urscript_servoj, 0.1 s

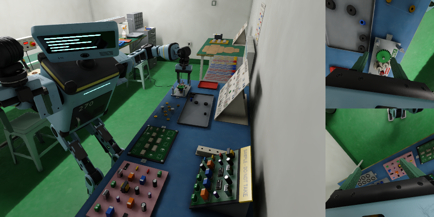R joints 29 123 32 104 130 -105 30, 378 -395 345, 0 0 -100, 0 100 0, 110. L joints 102 102 -63 104 -84 96 -69, 350 594 115, 0 0 -100, -96 -29 0, 62. Torso joints 328. Base. Camera 1027 -575 682, -51 69 -51, 81 59 -2
servoj([0.5079, 2.1548, 0.5622, 1.8092, 2.2765, -1.8275, 0.5221]) # right
rq_move(0) # right
servoj([1.7846, 1.7736, -1.1012, 1.8153, -1.4727, 1.6738, -1.2121]) # left
rq_move(110) # left
set_torso([0.328])
set_base([0.000, 0.000, 0.0000])

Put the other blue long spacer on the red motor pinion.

servoj([1.7778, 1.7143, -1.0766, 1.7964, -1.4897, 1.6946, -1.3331]) # left
rq_move(133) # left
